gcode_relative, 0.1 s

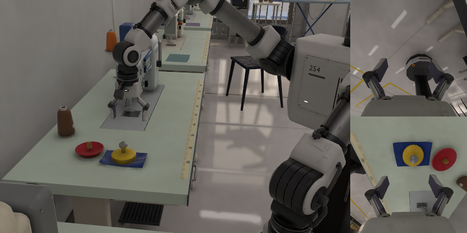R 570 -442 146, 0 -1 -100, 70 -72 1, 93. L 680 248 97, 0 0 -100, 0 -100 0, 96. Camera 1109 481 635, -57 -71 -41, -79 62 1

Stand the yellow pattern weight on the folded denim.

T1 G91 G1 X-5.8 Y-0.1 Z5.9 A0.2 B0.1 C0.0 S93.4
